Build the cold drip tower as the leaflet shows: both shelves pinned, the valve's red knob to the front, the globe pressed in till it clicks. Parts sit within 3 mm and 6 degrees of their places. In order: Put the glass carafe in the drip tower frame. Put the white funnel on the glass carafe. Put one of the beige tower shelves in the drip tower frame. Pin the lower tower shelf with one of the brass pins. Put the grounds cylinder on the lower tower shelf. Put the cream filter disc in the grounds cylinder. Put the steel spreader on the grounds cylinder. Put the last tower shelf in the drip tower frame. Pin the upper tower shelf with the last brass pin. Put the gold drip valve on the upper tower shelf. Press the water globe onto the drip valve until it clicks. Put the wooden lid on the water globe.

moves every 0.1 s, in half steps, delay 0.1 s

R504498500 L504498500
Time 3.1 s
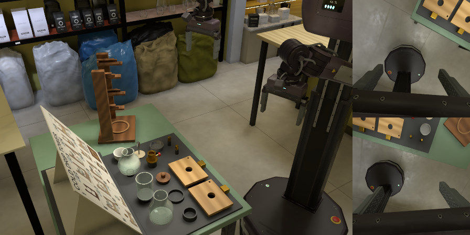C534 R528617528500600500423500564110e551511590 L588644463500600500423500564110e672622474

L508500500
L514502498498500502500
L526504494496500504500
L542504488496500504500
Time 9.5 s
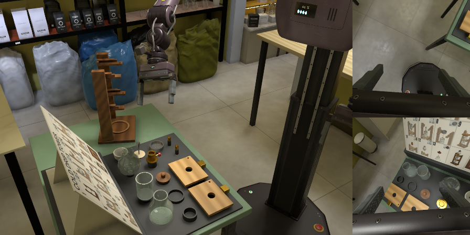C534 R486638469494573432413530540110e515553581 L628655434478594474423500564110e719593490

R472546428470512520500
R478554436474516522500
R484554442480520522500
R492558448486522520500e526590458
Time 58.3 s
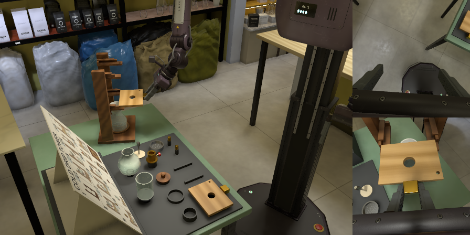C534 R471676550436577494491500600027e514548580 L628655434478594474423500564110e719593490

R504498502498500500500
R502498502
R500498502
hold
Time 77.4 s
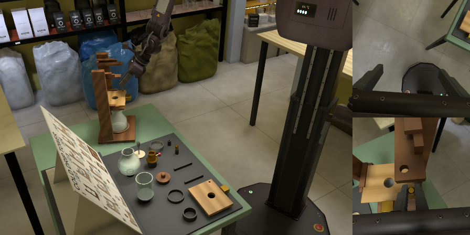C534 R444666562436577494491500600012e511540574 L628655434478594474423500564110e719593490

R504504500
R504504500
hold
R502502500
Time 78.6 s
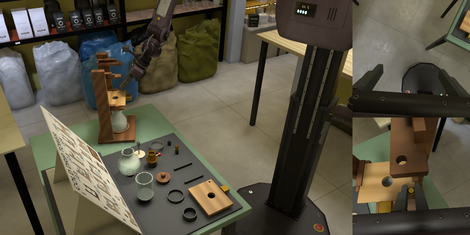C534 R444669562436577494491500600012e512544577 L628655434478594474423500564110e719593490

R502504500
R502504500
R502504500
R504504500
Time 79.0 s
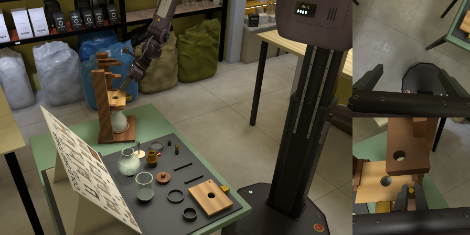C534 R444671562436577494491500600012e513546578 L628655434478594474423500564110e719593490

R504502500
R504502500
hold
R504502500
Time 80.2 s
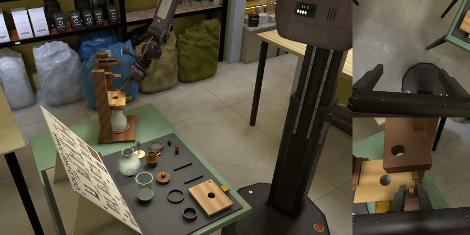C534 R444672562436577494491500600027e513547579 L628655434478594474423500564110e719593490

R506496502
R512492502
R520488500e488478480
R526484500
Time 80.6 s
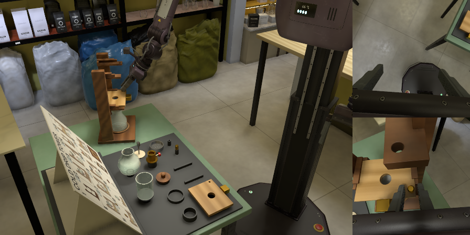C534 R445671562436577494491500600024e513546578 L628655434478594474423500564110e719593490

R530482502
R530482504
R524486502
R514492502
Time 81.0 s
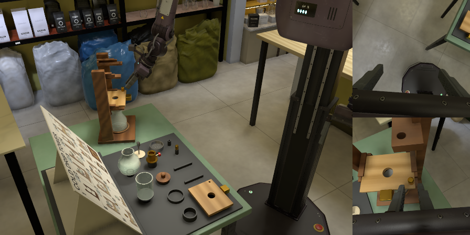C534 R451668562436577494491500600024e510539573 L628655434478594474423500564110e719593490

R508496502
hold
hold
hold
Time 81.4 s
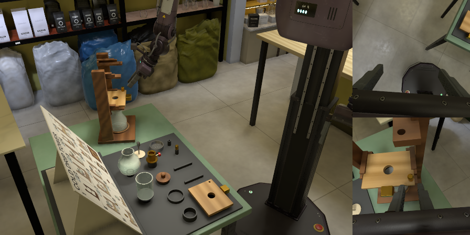C534 R452667563436577494491500600024e510538572 L628655434478594474423500564110e719593490

R508498496
R514498492500498502500
R522498486500496502500
R532500480500494502540
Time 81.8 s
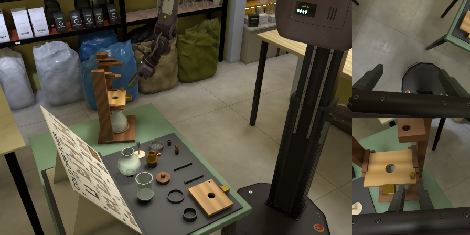C534 R454667561436576494490500600024e510538572 L628655434478594474423500564110e719593490

R542500468500494504540
R550500458500492506540e498508498
R556502444498490506540
R560504434498488506540
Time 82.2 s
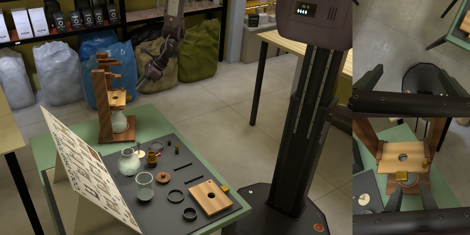C534 R463668553434575490484500599041e510539572 L628655434478594474423500564110e719593490

R558508424498486508527
R556510418498486508500
R552516410496484506500
R549518404496484506500
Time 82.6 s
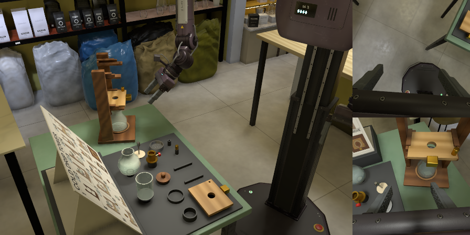C534 R475670536432571482475500597075e513547579 L628655434478594474423500564110e719593490

R547514400498484508500
R549510396498482508500
R551510390496482508500e554606502
R549514392496484508500
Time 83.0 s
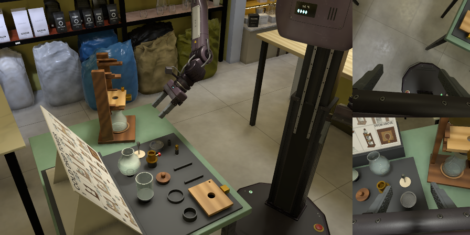C534 R486674514431567472463500593075e529572591 L628655434478594474423500564110e719593490

R543516396498484506500
R535516402498484506500
R526518408496484506500
R518522412496486504500
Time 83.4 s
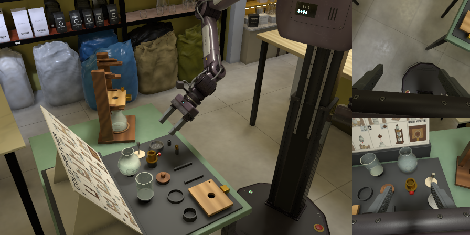C534 R494677492432563463453500588075e538592585 L628655434478594474423500564110e719593489

R508524414498488504500
R498522418498488504500
R492522420498490504500e500538442
R486522420498490502500
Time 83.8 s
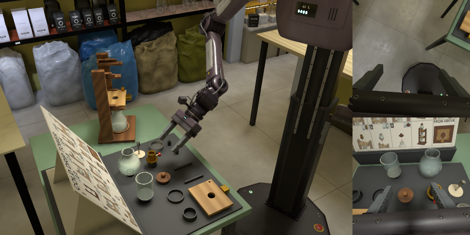C534 R495683473433560456445500583075e542605574 L628655434478594474423500564110e719593489

R484522426498490502500
R482522436498492502500
R482522444498494502500
R482522452498496500500
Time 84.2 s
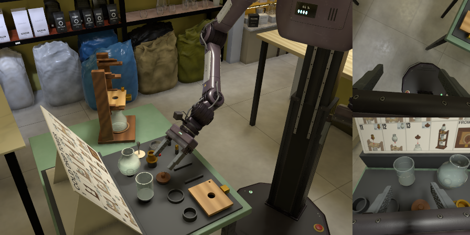C534 R491688457435558451440500580075e542612561 L628655433478594474423500564110e719593489

R482522464500496500500
R480520474
R482516482
R486512490
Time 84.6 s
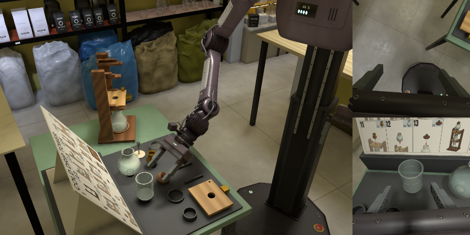C534 R487693449436558449438500578075e543615551 L628655433478594474423499564110e719593489

R490506496
R496502498
R498500500
hold
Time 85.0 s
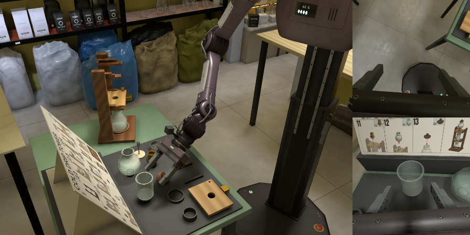C534 R485695448436558449438500578075e543615548 L628655434478594474423499564110e719593489

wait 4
R500498502
hold
R500500502
hold
hold
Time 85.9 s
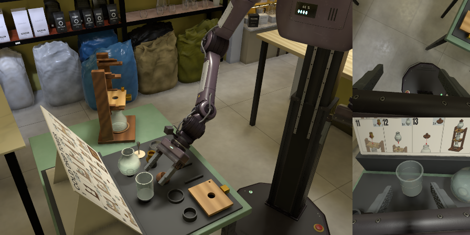C534 R484695448436558449438500578075e542615548 L628655434478594474423499564110e719593489

R498500498
R496504496
R492510494
R490514492
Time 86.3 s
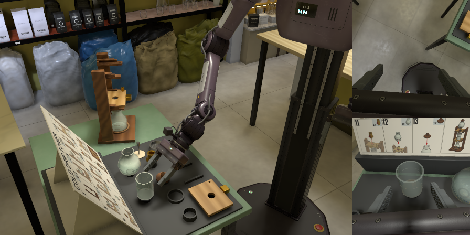C534 R483696447436558449438500578075e543616546 L628655434478594474423499564110e719593489

R486516490
R484518488
R484520488
R488516486
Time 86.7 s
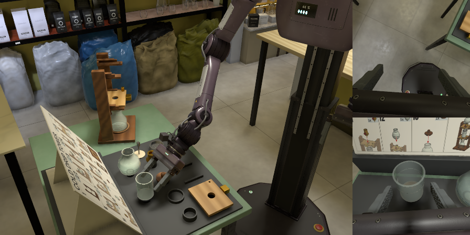C534 R480700444436558449438500578075e543616541 L628655433478594474423499564110e719593489

R488514488
R488510490
R490508492
R492508494
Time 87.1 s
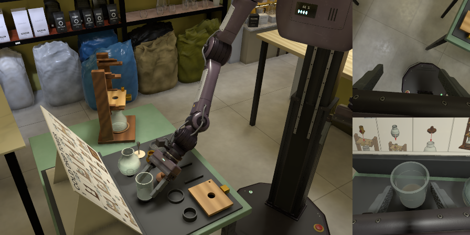C534 R477703441436558449438500578075e543616534 L628655433478594474423499564110e719593489

R494506496
R496502498
hold
hold
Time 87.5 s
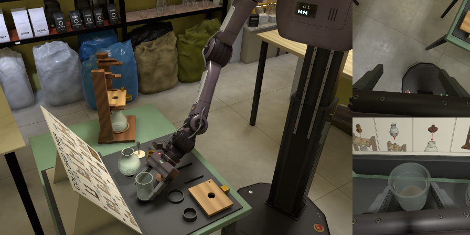C534 R475705441436558449438500578075e543616530 L628655433478594474423499564110e719593489

R502498502500500500493
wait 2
R500500502500500500504
R500498502500500500493
R502498500
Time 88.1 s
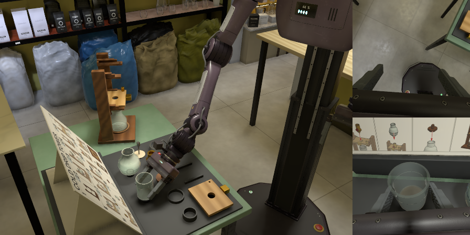C534 R475705441436558449438500578068e543616530 L628655433478594474423499564110e719593489

hold
R502498500500500502504
hold
R502498502498500500493
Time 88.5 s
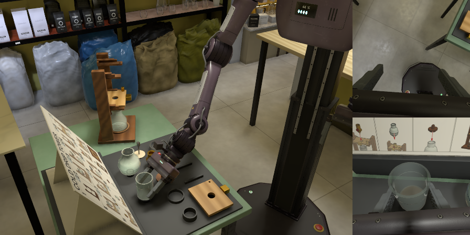C534 R475705441436557449438499578061e544616530 L628655433478594474423499564110e719593489

hold
R500498502500500500493
hold
hold
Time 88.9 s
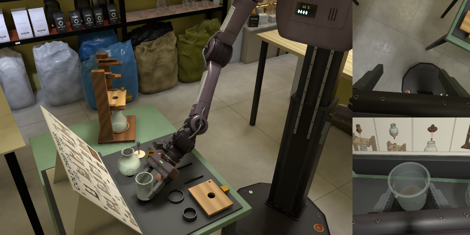C534 R475705441436557449438500578063e543616530 L628655433478594474423499564110e719593489

R502498500500500500493
hold
hold
R502498502500500500504
hold
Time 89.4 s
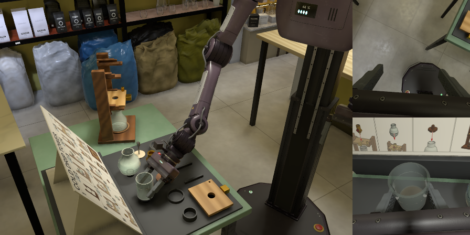C534 R476705441436558449438500578057e543616530 L628655433478594474423499564110e719593489

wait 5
R500496502
R500492502
R502486500
R502480502
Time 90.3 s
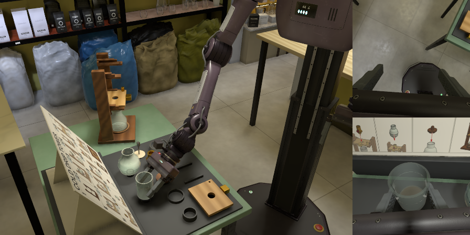C534 R475704441436558449438500578057e543616531 L628655433478594474423499564110e719593489

R502476502
R502470504e486494522
R506464510
R514460518500502500500
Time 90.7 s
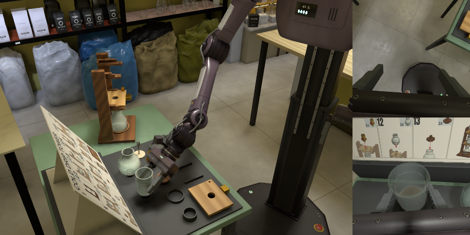C534 R476698441436558449438500578057e541616535 L628655433478594474423499564110e719593489

R520458528500504500500
R524456534498506500500
R526452544498506502500
R530448552500508502500
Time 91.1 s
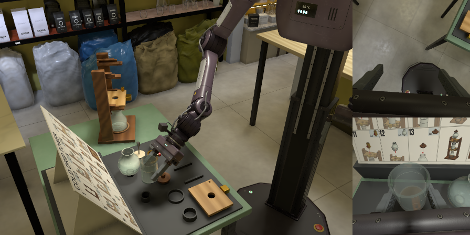C534 R481688449434557452441500581057e540614551 L628655434478594474423499564110e719593490

R530448562500510500500e494478570
R530448568500510500500
R524454574500510502500
R516458576500512502500
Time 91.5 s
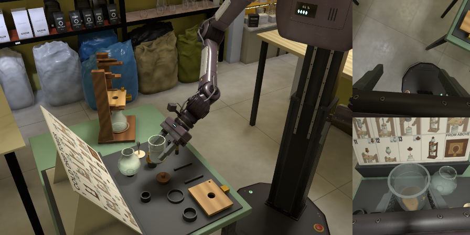C534 R486678462431558456446500584057e540610563 L628655434478594474423499564110e719593489

R506464584500514500500
R500468590500514500500
R492470594500514502500
R489470598500516502500e484440552
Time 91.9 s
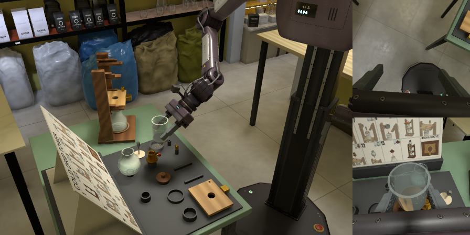C534 R487671481427558463455500589057e539601576 L628655434478594474423499564110e719593489

R491472600500516500500
R495474598500516500500
R496474596500514502500
R490472592500514502500
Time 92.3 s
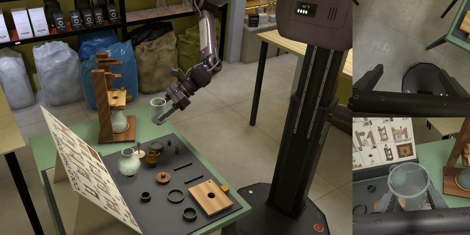C534 R485665502424558471465500594057e535587587 L628655434478594474423500564110e719593490

R486474590500516502500
R482476590500516500500e454412500
R474480588500514500500
R466488582500514500500
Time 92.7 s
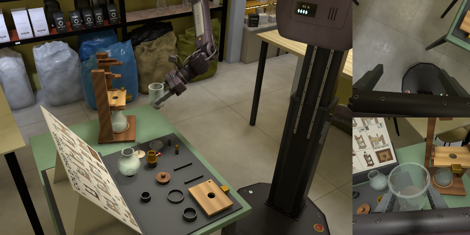C534 R481660522421558480475501597057e528569591 L628655434478594474423500564110e719593490

R458494578502514502500
R454496576502514502500e450432446
R454496570500512500500
R456496558500510500500e478460468 Le500500500
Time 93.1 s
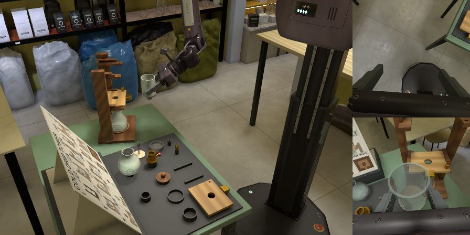C534 R472659539419557488485500599057e515551581 L628655434478594474423500564110e719593490

R458498544500508500500
R458498534500506500500
R458496522502504500500
R458496510
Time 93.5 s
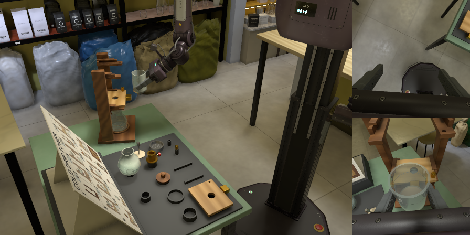C534 R462659548419558492490500599057e512544576 L628655434478594474423500564110e719593490

R458498502
R460500496
R464500498
R464500498
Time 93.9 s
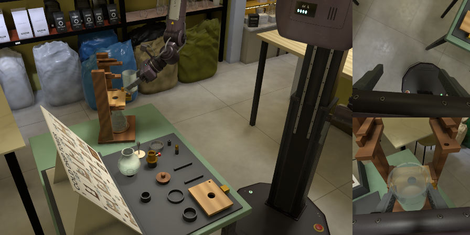C534 R452659548419558492491500600057e512544577 L628655434478594474423500564110e719593490

R468502498
R472504498
R474502498
R476502498
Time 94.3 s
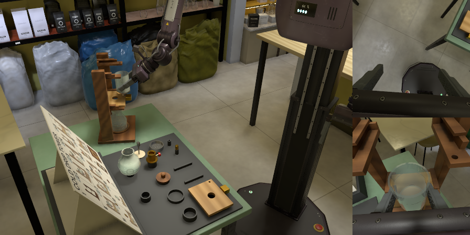C534 R444661548419558492491500600057e514547579 L628655434478594474423500564110e719593490

R484500500
R490498500
R494496498
R496496498
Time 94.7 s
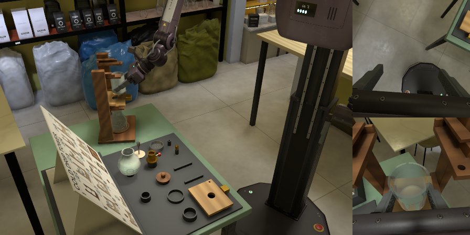C534 R440661548419558492491500600057e515550581 L628655434478594474423500564110e719593490

hold
hold
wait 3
R506496500
hold
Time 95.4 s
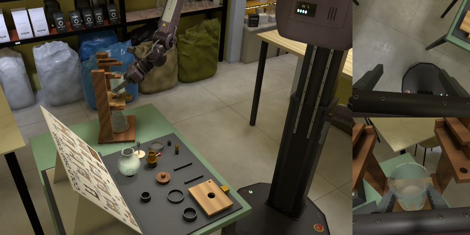C534 R440661547419558492491500600057e515551582 L628655434478594474423500564110e719593490

hold
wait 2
R500498500
R496498500
R494498498
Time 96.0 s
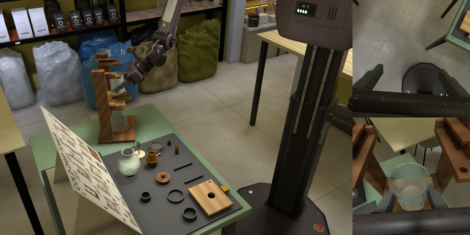C534 R440661547419558492491500600057e515551582 L628655434478594474423500564110e719593490

R494498498
R494498498
R492498496498500502500
R492500498
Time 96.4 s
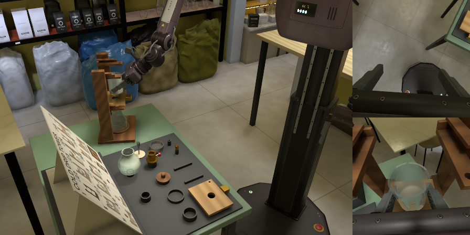C534 R437661547419558492491500600057e517553583 L628655434478594474423500564110e719593490

R494500500
R496500500
R500502500
R502504500
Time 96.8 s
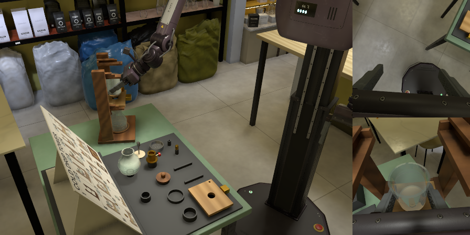C534 R436662546418557492491501600057e518556584 L628655434478594474423500564110e719593490

R502504500
R502504502
R502504500
R504506500
